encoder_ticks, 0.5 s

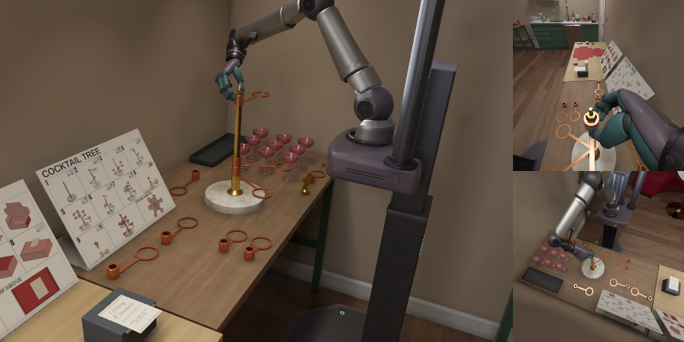R joints 15 41 -2 73 41 94 -80, 515 3 390, -52 21 -83, 38 92 -1, 20, tips 15 30 124, 25 67 125, 6 61 124, -11 43 56, -22 42 51. Torso joints 780. Base. Camera -152 1326 775, 37 -84 -41, -90 -42 6
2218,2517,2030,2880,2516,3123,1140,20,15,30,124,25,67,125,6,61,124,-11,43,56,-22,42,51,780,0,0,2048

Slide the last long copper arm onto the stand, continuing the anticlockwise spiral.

2217,2536,2032,2895,2513,3102,1126,5,17,56,114,21,49,119,6,52,121,-11,43,56,-21,41,51,780,0,0,2048
